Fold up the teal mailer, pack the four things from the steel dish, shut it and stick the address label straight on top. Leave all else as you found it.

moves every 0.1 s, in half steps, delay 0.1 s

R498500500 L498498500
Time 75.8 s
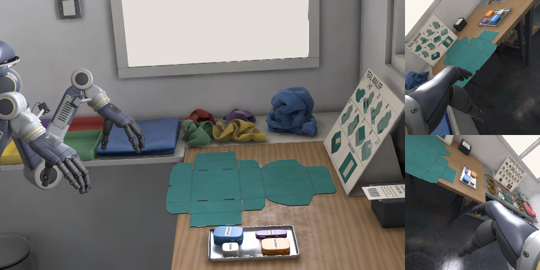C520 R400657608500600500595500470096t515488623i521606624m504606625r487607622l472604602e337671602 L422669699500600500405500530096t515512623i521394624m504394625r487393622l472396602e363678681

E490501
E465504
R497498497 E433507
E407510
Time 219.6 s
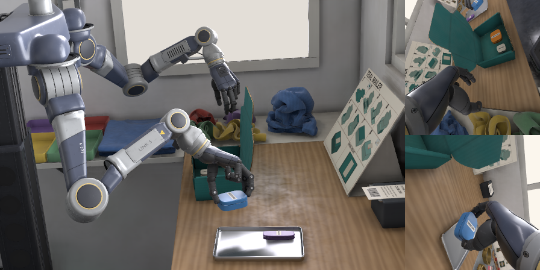C520 R503675618518588457592500538068t515505624i524589625m506589625r490542556l478542551e417655579 L503657751505598520457485589052t515487624i524420625m506420625r490460567l478461559e425637777

R491488531500464500500
R491488533500464500500
R493488536502464500500
R495488538502462500500
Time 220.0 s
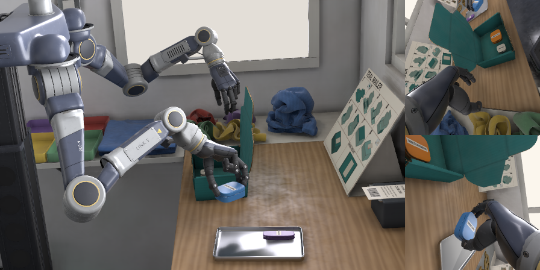C520 R502672626530588463578500562068t515505624i524589625m506589625r490542556l478542551e417652574 L503657751505598520457485589052t515487624i524420625m506420625r490460567l478461559e426637777

R494490544500462500500
R494490548500464500500
R495490554502464500500e537470487
R499490560502464500500e545472494
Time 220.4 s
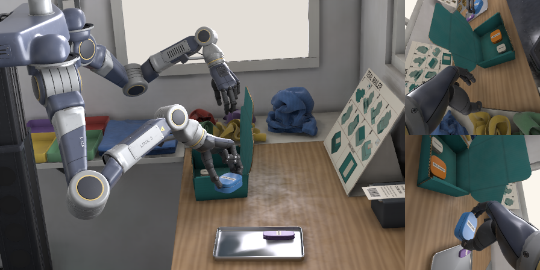C520 R502670636539588473557500582068t515505624i524589625m506589625r490542556l478542551e421647571 L503657751505598520457485589052t515487624i524420625m506420625r490460567l478461559e426637777

R501492574500464500500e555478509
R504494587500462500500
R508496595500462500500t502516499m499492499r500501500
R511496597502464500500
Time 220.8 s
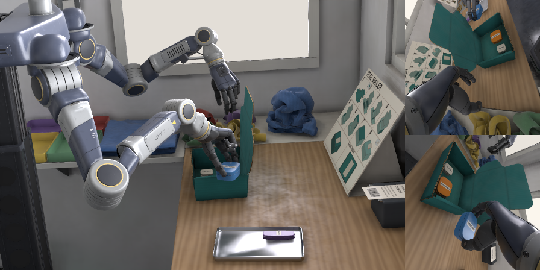C520 R503669653545588485532500595068t515505624i524589625m506589625r490542556l478542551e433642572 L503657751505598520457484589052t515487624i524420625m506420625r490460567l478461559e425637777

R511496599502464500500
R507500597500464498500
R505522575500472498500
R504546549502482500500e519504530
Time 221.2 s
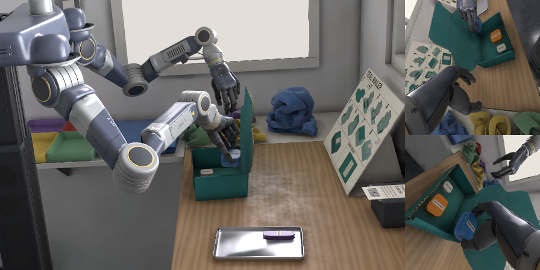C520 R505668675547588497504501600068t516506624i524589625m506589625r490543556l478542551e449637583 L503657751505598520457484589052t515487624i524420625m506420625r490460567l478461559e425637777

R498566522502490500500e497518516
R493574505e481528510
R494568497t499516499e479528506
R498554498
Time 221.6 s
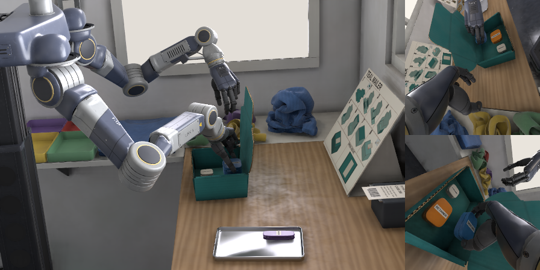C520 R506682683547588502495500600068t517506624i524589625m506589625r490543556l478542551e450640587 L503657751505598519457485589052t515487624i524420625m506420625r490460567l478461559e425637777

R500538498
R500524500
R498512498
hold
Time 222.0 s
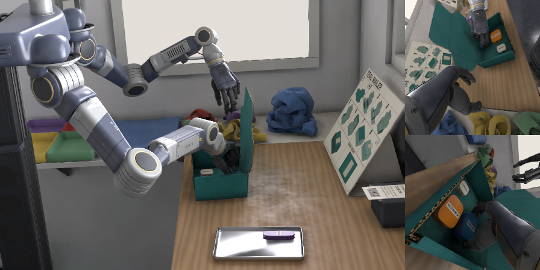C520 R506691683547588502495500600068t515506624i524589625m506589625r490543556l478542551e447644589 L503657751505598519457485589052t515487624i524420625m506420625r490460567l478461559e425637777

hold
hold
R498498500t500508500i500496500m500496500
Rt500501500i500499500m500499500
Rt500499500i500502500m500502500
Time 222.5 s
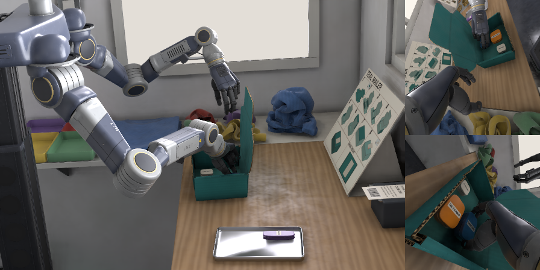C520 R506692682547588502495500600069t515505624i524589625m506589625r490543556l478542551e447644589 L503657751505598520457485589052t515487624i524420625m506420625r490460567l478461559e425637777

Rt500498500i500503500m500503500
Rt500497500i500504500m500504500
Rt500497500i500503500
R498498498t500497500i500501500r500499502l500499501
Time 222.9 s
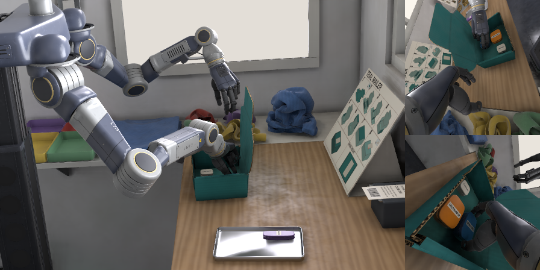C520 R506692683547588502495500600073t515503624i524592625m506591625r490543556l478542551e447644589 L503657751505598520457485589052t515487624i524420625m506420625r490460567l478461559e425637777

Rr500500504l500500503
Rr500499504l500499503
Rr500497504l501498506
R498478500r500498504
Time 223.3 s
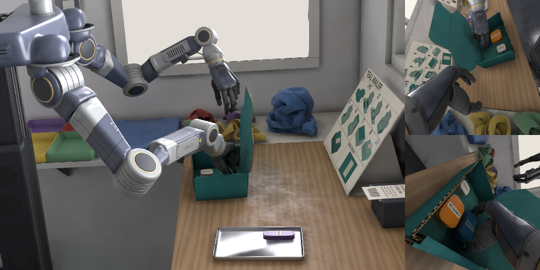C520 R506691682547588502495500600079t515500624i524593625m506594625r490542560l478541554e447644588 L503657751505598520457485589052t515487624i524420625m506420625r490460567l478461559e425637777

R498442500t500501500r500498504l500500503
R498418500r500500502l500500502
R496412500r500500502e527462492
R494432499
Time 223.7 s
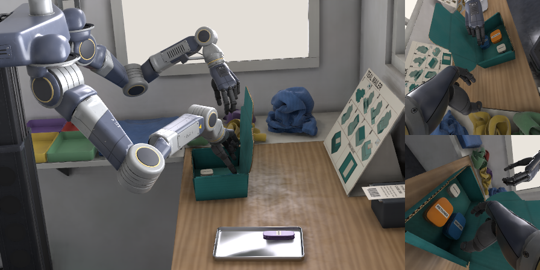C520 R506678682547588502495500600078t515500624i524593625m506594625r490540564l478539559e450640587 L503657751505598520457485589052t515487624i524420625m506420625r490460567l478461559e425637777

R496468500
hold
hold
hold
R494498453500502502500t500510500i500491500m500491500
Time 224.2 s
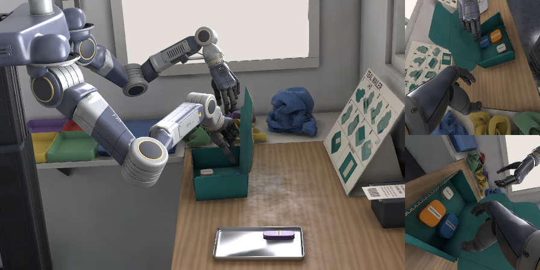C520 R506672683547588502495500600078t515500624i524593625m506594625r490540565l478539559e452636587 L503657751505598520457485589052t515487624i524420625m506420625r490460567l478461559e425637777

R488496407501504506500t500513500i500488500m500488500
R488496388501504508500t500513500i500488500m500488500r500500501
R490498389499504510500t500511500i500488500m500488500e445494439
R493500393499506510500t500504500i500498500m500498500r500501500e447490445
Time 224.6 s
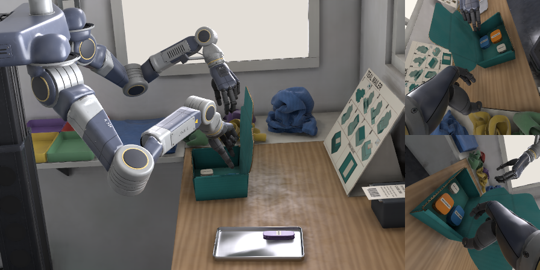C520 R504672667544590502498499600055t516512624i524582625m506582625r490540566l478539559e443637576 L503657751505598519457485589052t515487624i524420625m506420625r490460567l478461559e425637777

R495500395499506510500t501518497i499492499m500492498r500501498l501500498e446492453
R507500396499504510500t499502500i500497500m501497500r500501500l501500500e457492464
R521500399501504510500t500504500i500495500m500496500e472488473
R535500403501506510500t501516496i499489498m500490498r500500498l500500499e491484483
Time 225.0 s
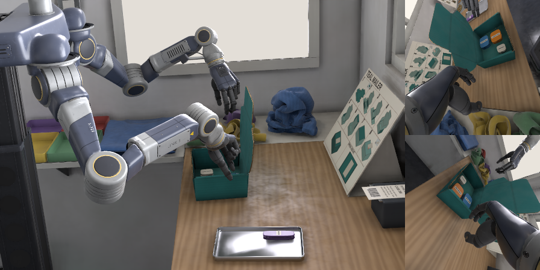C520 R503672646538593500501499600035t516524623i523575625m506575624r490541565l479539558e431636566 L503657751505598519457485589052t515487624i524420625m506420625r490460567l478461559e425637777

R546502406499506510500t500497500i500501500m500500501r500500501l500500501e509480491
R556504411499506510500t499493501e524476498
R564506415499506510500i501506501e536474505
R568504418499506510500m500502500e547472512
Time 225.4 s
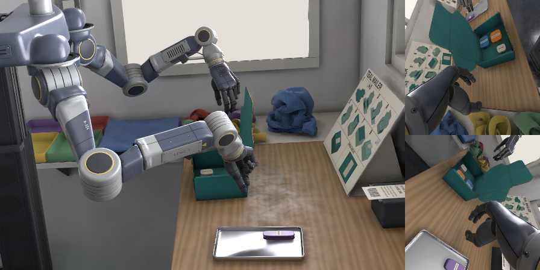C520 R513673622530596499506499600032t515525623i524572625m506572625r490541566l479539559e432632563 L503657751505598520457485589052t515487624i524420625m506420625r490460567l478461559e425637777

R565502419499506510500e553468517
R559512427499504508500e552472523
R549524440499504506500
R527536466
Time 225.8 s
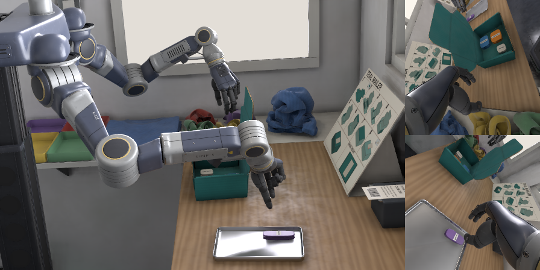C520 R528675605522597499509499600038t515520624i524573625m506574625r490541566l479539560e442625567 L503657751505598520457484589052t515487624i524420625m506420625r490460567l478461559e425637777

R505540490
R496526500
R496508500
R498500500
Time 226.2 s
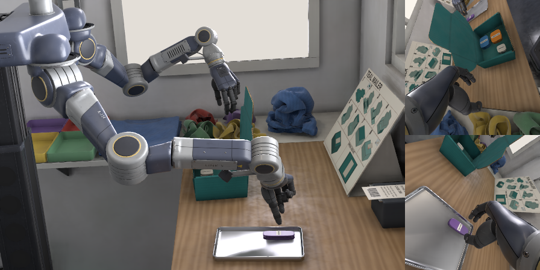C520 R531682601521598499510499599038t515520624i524573625m506574625r490541566l479539560e445627570 L503657751505598520457484589052t515487624i524420625m506420625r490460567l478461559e425637777

hold
hold
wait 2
R496496502
hold
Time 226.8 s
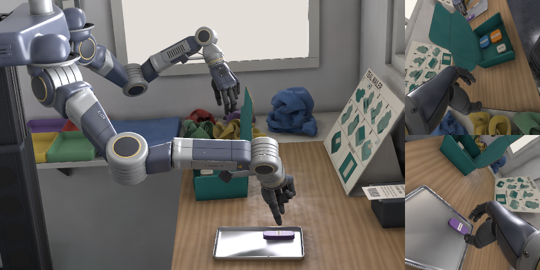C520 R531682601521598498510500599038t515520624i524573625m506574625r490541566l479539560e445627570 L503657751505598520457485589052t515487624i524420625m506420625r490460567l478461559e425637777

hold
hold
R500524502
R502546504
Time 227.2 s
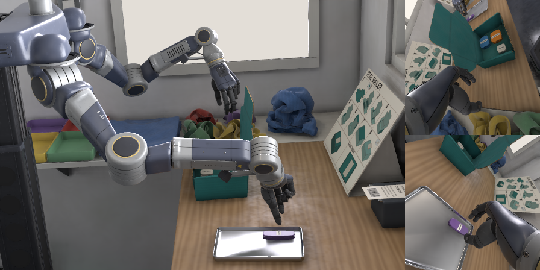C520 R531682601521598498511500599038t515520624i524573625m506574625r490541566l479539560e445627570 L503657751505598520457485589052t515487624i524420625m506420625r490460567l478461559e425637777

R502548502
R500538502
R498528500
R498520502
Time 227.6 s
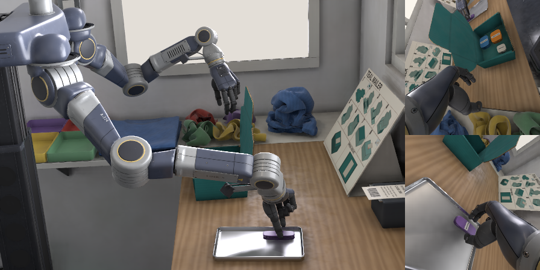C520 R532693601521598498510500599038t515520624i524573625m506574625r490541566l479539560e447630574 L503657751505598520457484589052t515487624i524420625m506420625r490460567l478461559e425637777

R498510502
hold
hold
Rt500505500i500496500m500496500
Rm500495500
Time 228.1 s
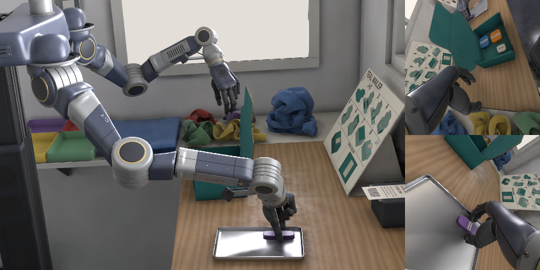C520 R532695601521598498510500599038t515520624i524573625m506574625r490541566l479539560e447631575 L503657751505598520457485589052t515487624i524420625m506420625r490460567l478461559e425637777

Rt500505500i500495500m500495500
Rt500504500i500495500m500495500
Rt500504500i500495500m500495500
Rt500504500i500495500m500495500
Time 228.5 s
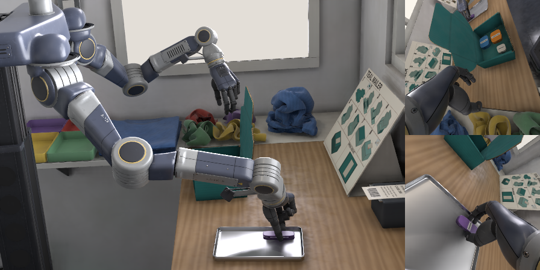C520 R532695601521598498510500599027t515526624i524568625m506568625r490541566l479539560e447631575 L503657751505598520457485589052t515487624i524420625m506420625r490460567l478461559e425637777

Rt500502500i499499500m500499500
Rt501507498i499498499m500497498r500500498l500500498
Rt501513496i499495498m500495497r500500497
Rt501514496i499494498m500494497l501500497
Ri499493499m500493498r500500497
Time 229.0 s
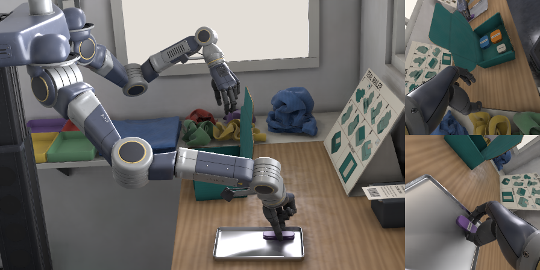C520 R532695601521598498510500599024t515527624i524566625m506566625r490541565l479539558e447631575 L503657751505598520457485589052t515487624i524420625m506420625r490460567l478461559e425637777

R498496500t501513497r500500497l501501497
R498482500i499493498r500500497e505486492
R498466502r500500497l500500498
R491442507500498500500r500500497l500500498
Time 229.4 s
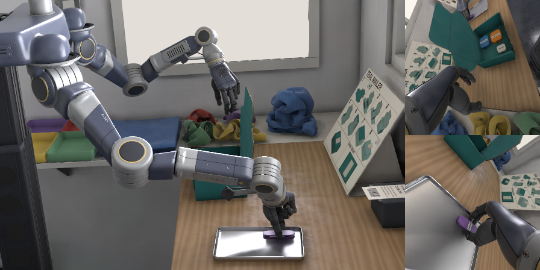C520 R532693601521598498511500599023t515528624i523566626m507566625r490541561l479540555e447630574 L503657751505598520457485589052t515487624i524420625m506420625r490460567l478461559e425637777

R480424518
R458438542500498500500r500501497l500501498
R436464565500496500500e462508473
R427476574500494500500
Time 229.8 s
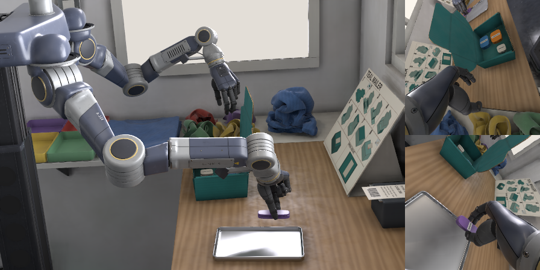C520 R528680606521598498509500600023t515527624i523566625m507565625r490541558l479540553e442628568 L503657751505598520457485589052t515487624i524420625m506420625r490460567l478461559e425637777

R427478576r500501499l500501499
R431478578500496502500
R434480583500494502500e490506497
R446480592502494500500i500494499r499501499e506500505
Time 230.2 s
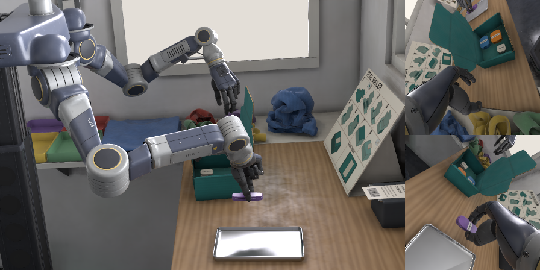C520 R512675623521598498506500600023t515527624i523566625m507565625r490542557l478542551e434631565 L503657751505598520457485589052t515487624i524420625m506420625r490460567l478461559e425637777

R457482597502494500500
R469486600
R479492603500496500500
R487498605500496500500e556494543
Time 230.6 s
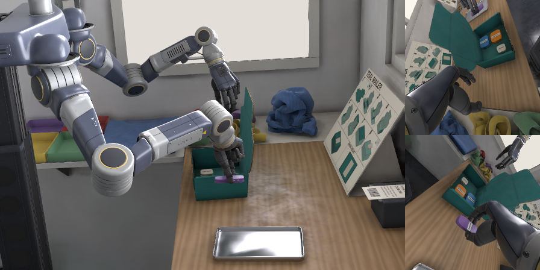C520 R503672641521598499502500600023t515528624i524566625m507566625r490543556l478542551e438631567 L503657751505598520457484589052t515487624i524420625m506420625r490460567l478461559e425637777

R494500608500496500500e562490552
R497498606e561492562
R497496606502496498500e558492567
R497494606502496498500e554490571
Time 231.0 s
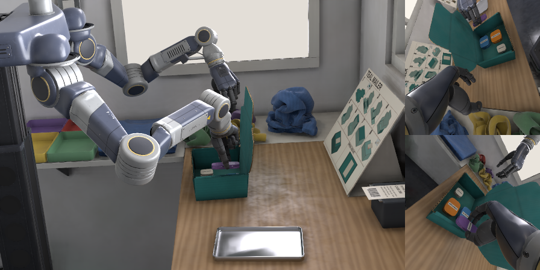C520 R501672668520598499499501600023t515528624i524566625m507566625r490543556l478542551e451630579 L503657751505598520457484589052t515487624i524420625m506420625r490460567l478461559e425637777

R499494606e551488579
R501496606500498500500e547486584
R501504602500496500500e537490586
R501524580502496498500e520502570
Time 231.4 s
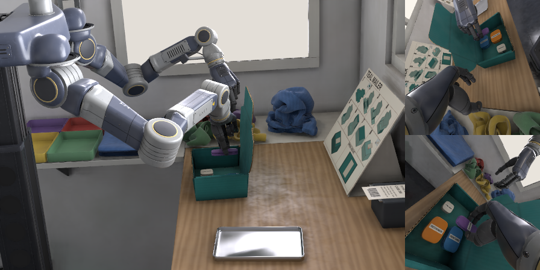C520 R502671692520598500497501600023t515528624i524566625m507566625r490543556l478542551e463627596 L503657751505598520457485589052t515487624i524420625m506420625r490460567l478461559e425637777

R501548552
R500566524
R498574504
R498568496
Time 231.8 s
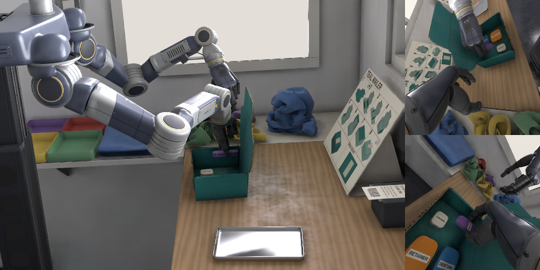C520 R502681706520598500495501600023t515528624i524566625m507566625r490543556l478542551e465630608 L503657751505598519457485589052t515487624i524420625m506420625r490460567l478461559e425637777

R498556496
R498538496e495510506
R500524496
R500510496
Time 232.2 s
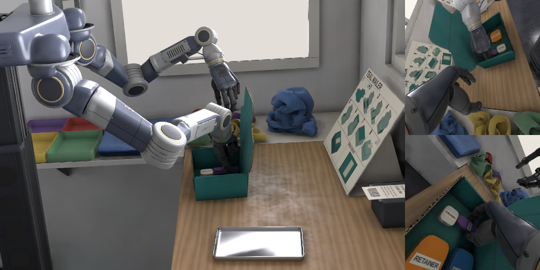C520 R502693705521598501495500600023t515528624i524566625m507566625r490543556l478542551e462635610 L503657751505598519457485589052t515487624i524420625m506420625r490460567l478461559e425637777

hold
R498498498
hold
hold
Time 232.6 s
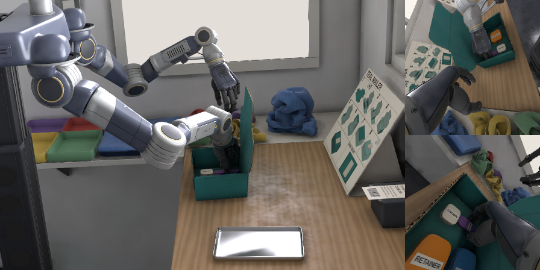C520 R502695705521598501495500600023t515528624i524566625m507566625r490543556l478542551e462635610 L503657751505598519457485589052t515487624i524420625m506420625r490460567l478461559e425637777

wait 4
Rt501507499i500497499m499497499
R498498498t499500500i500499500m500499500
R498496498t500499500i500502500m500502500
Rt500498500i500503500m500503500
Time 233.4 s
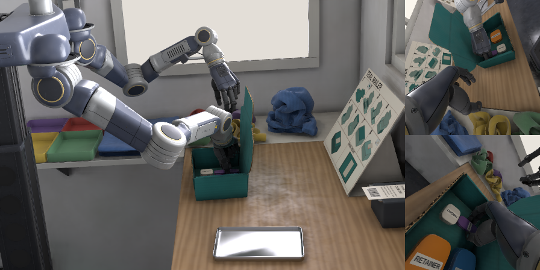C520 R502695705521598501495500600025t515526625i524566626m507566626r490543556l478542551e462635610 L503657751505598519457485589052t515487624i524420625m506420625r490460567l478461559e425637777

Rt500497500i500504500m500504500
Rt500497500i500504500m500504500
hold
Ri500501500m500503500
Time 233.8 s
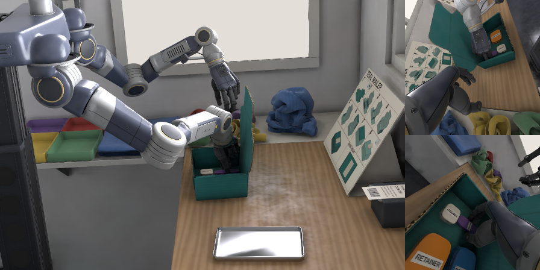C520 R503694705521598501495500600032t515523624i524571626m507570625r490543556l478542551e462635610 L503657751505598519457485589052t515487624i524420625m506420625r490460567l478461559e425637777

hold
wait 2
R498498498m501500500
R498476498
R498436498
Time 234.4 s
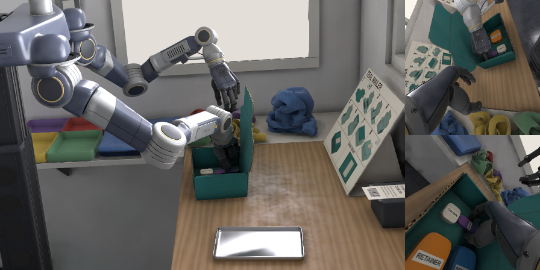C520 R502694705521598501495500600034t515523624i524571626m507572625r490543556l478542551e462635610 L503657751505598519457485589052t515487624i524420625m506420625r490460567l478461559e425637777

R498410496r500500501l500500501
R497404494m499500500r500498503l500500503e521458488
R494420471500500496500r500498506l501498505e511466467
R490448433503498492500r500499504l500499503e486490432
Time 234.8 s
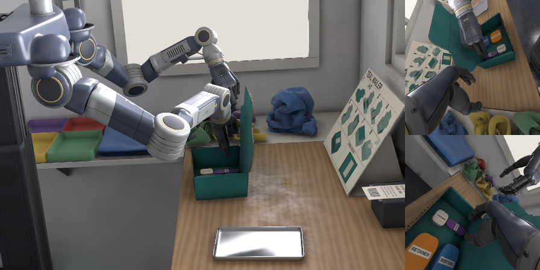C520 R502678705521598501495500600034t515522624i524571626m507572625r490542557l478542552e465629607 L503657751505598519457485589052t515487624i524420625m506420625r490460567l478461559e425637777

R486468406505498490500l501498504e466508411
R485474396505498490500m500499500r500500502e454512408
R483476396505498490500i499500500l501499503e446512411
R483476400505498490500r500500502e439512416
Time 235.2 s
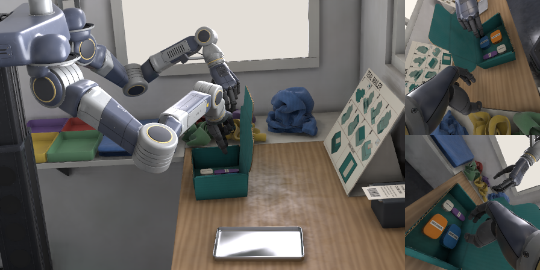C520 R500668684529596505494497600034t515522624i524571626m507571625r490541562l479539558e459628589 L503657751505598519457485589052t515487624i524420625m506420625r490460567l478461559e425637777

R485476402503498490500r500500502e434510424
R485478400503498490500r500500502l500500501e426508429
R485478398505498488500r500500502e419508435
R485480398505498488500
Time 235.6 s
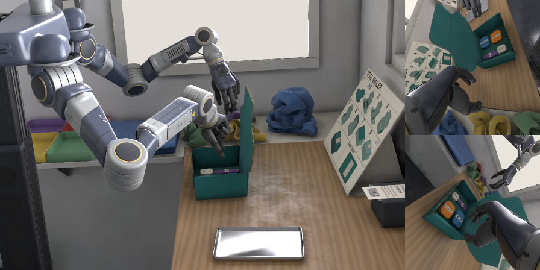C520 R497663665536593508492494600034t515522624i523571626m507571625r490540565l479539559e443631571 L503657751505598519457485589052t515487624i524420625m506420625r490460567l478461559e425637777

R489484423503500492500
R495492465
hold
hold
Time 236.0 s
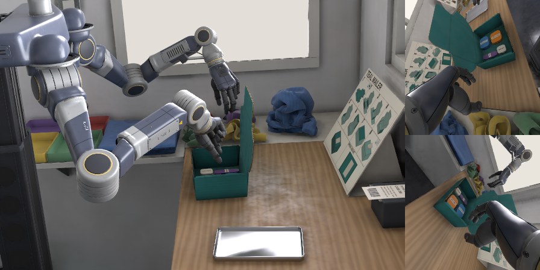C520 R495659649542590511492492599033t515522624i523571626m507571625r490540566l478539560e430633563 L503657751505598520457485589052t515487624i524420625m506420625r490460567l478461559e425637777

R498500500
Le499490506
Le494478520
Le491468529
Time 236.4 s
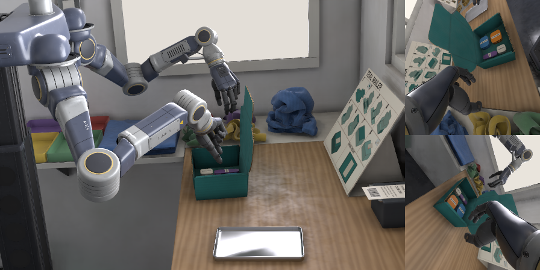C520 R495660649541590510492492599033t515522624i523571626m507571625r490540566l478539560e430632563 L503657751505598520457484589052t515487624i524420625m506420625r490460567l478461559e425636777

Le491464529
Le494464526
hold
hold
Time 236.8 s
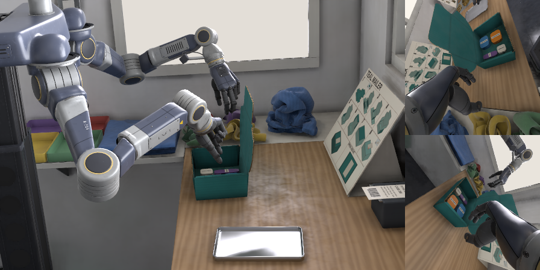C520 R495660649541590510492492599033t515522624i523571626m507571625r490540566l478539560e430632563 L503657751505598520457484589052t515487624i524420625m506420625r490460567l478461559e423629784

hold
R507486509500496496500t500493500i500507500m500507500 L500486480499512490500t500507500i500492500m500493500
R515474517501492492500t500484500i500515500m500516500 L500474460496524480500t500508500m500492500e498504498
R518468522499492490500t500484500i500515500m500516500 L500472454494528475500
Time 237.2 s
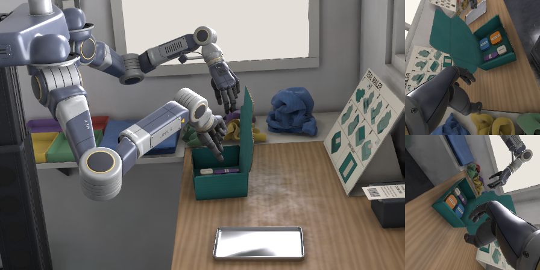C520 R497658651543590511490492599041t515519625i523575626m507575626r490540566l478539560e431632563 L504655748511598518462487591059t515490624i524416625m506416625r490460567l478461559e423629784

R518468522499494490500 L498474456496528476500
R518470522499494492500 L500472456496528476500
R518470522499492492500 L502472454496528478500
R518472522499492492500 L502474454496528478500
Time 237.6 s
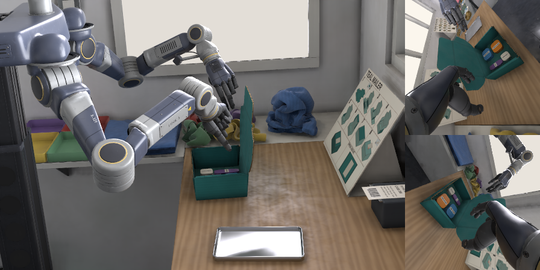C520 R502651656548587513484494599067t515505625i523587626m507588626r490540566l478539560e438628565 L505649738532594510481496598067t515494624i524412625m506412625r490460567l478461559e422631783

R518472522501494490500 L502474456496528476500
R518470524501494490500e529480513 L500474458494528475500
R520470524499492492500 L500474458494530477500
R530474523495486490500 L507478462500530480500
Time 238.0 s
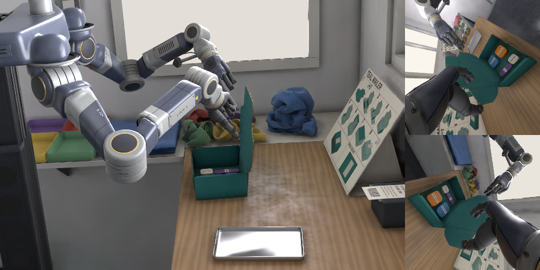C520 R506644661553583515478496597068t515505624i523587626m507588626r490540566l478539560e444624568 L506643728550587498502501600067t515494624i524412625m506412625r490460567l478461559e423634781

R540482520493482489500 L519488470504530482500e529486493
R549498514487478491500 L534500483509530487500
R552514507483474492500 L543514494515530491500
R540534502484476495500 L540532500516526495500
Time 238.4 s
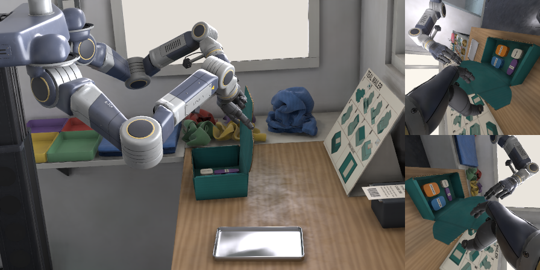C520 R516642665556581517464506593068t515505624i523587626m507588626r490540566l478539560e453619574 L513642722558581489525495597067t515494624i524412625m506412625r490460567l478461559e428631779

R522548498490484495500e512506519 L528548502512518497500
R504552500498498498500e495520506 L508554501504504498500
R490544501506510501500e482532496 L492550499496492500500
R484522501514520503500 L486524499488482501500
